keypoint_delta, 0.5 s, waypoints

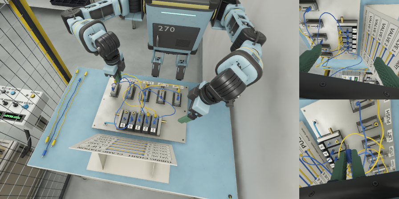R -143 639 501, 5 100 -1, 27 0 96, 11. L 149 567 305, -35 93 14, -40 -1 -92, 110. Base. Camera 911, 1 86 51, 100 -1 0

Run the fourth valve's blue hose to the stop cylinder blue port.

R622514572591477484586477462 L500500500 B500500500
